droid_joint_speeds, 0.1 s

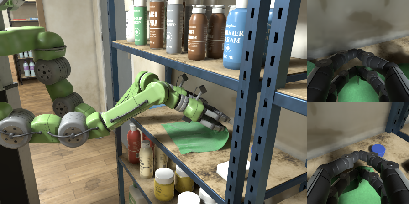R joints -30 49 21 47 147 63 -92, 808 161 85, 87 25 -43, 28 -96 0, 0, tips 18 -3 147, 18 6 149, -18 10 148, -18 -6 149. L joints 1 20 31 91 131 95 -104, 719 298 88, 83 37 -43, 40 -91 0, 0, tips 18 2 147, 18 -7 148, -18 -7 149, -18 8 148. Torso joints 474. Camera 818 -678 452, -28 90 -34, 95 30 0

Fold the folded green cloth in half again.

[0.00, -0.60, 0.43, 0.57, -0.06, 0.39, -0.26, 1.00, 0.000, 0.000, 0.000, 0.000, 0.000, 0.000, 0.000, 0.000, 0.000, 0.000, 0.000, 0.000, -0.21, -0.41, 0.18, 0.46, -0.28, 0.13, -0.03, 1.00, 0.000, 0.000, 0.000, 0.000, 0.000, 0.000, 0.000, 0.000, 0.000, 0.000, 0.000, 0.000, 0.000]
